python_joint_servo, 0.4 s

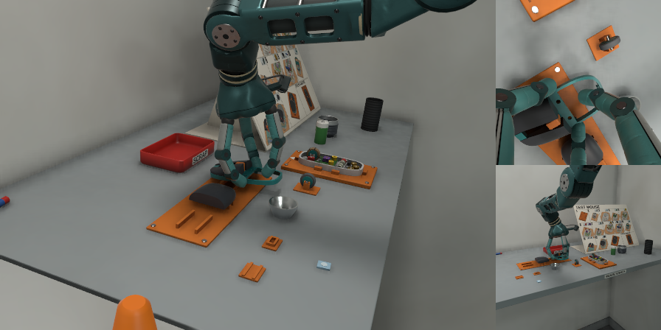R joints 36 34 46 -34 -80 -118, 394 -298 35, -26 20 -94, 15 97 17, 43, tips 0 -38 153, 8 4 153, -37 21 152. Torso joints 813. Base. Camera 633 317 307, -31 -87 -38, -95 30 8
arm.servo_j([0.623, 0.596, 0.803, -0.597, -1.392, -2.064])
arm.gripper.move(0.043)
arm.move_thumb(0.000, -0.038, 0.153)
arm.move_index(0.008, 0.004, 0.153)
arm.move_middle(-0.037, 0.021, 0.152)
torso.move(0.813)
base.move(0.000, 0.000, 0.000)

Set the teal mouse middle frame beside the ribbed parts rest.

arm.servo_j([0.627, 0.621, 0.745, -0.595, -1.367, -2.048])
arm.gripper.move(0.028)
arm.move_thumb(0.000, -0.029, 0.151)
arm.move_index(0.007, 0.005, 0.153)
arm.move_middle(-0.027, 0.015, 0.150)
